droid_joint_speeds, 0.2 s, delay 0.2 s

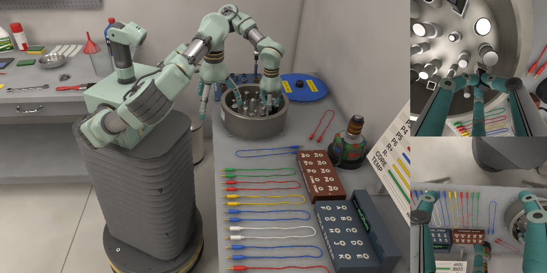R joints 126 12 -79 87 -105 137 123, 383 -8 1162, 0 0 -100, 0 100 0, 142, tips 0 -82 147, 71 41 147, -71 41 147. L joints -39 131 36 103 -87 83 53, 479 346 962, 8 -1 -100, 75 66 5, 7, tips 0 14 146, 7 -3 143, -11 -6 146. Torso joints 255. Base. Camera 754 -776 1707, -37 69 -63, 89 45 -2

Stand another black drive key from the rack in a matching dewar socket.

[0.00, 0.00, 0.00, 0.00, 0.00, 0.00, 0.00, 0.00, 0.000, 0.000, 0.000, 0.000, 0.000, 0.000, 0.000, 0.000, 0.000, -0.05, 0.00, -0.01, 0.01, -0.01, -0.06, 0.04, 1.00, 0.000, 0.000, 0.000, -0.005, 0.005, -0.003, 0.006, 0.004, 0.000, 0.000, 0.000, 0.000, 0.00]
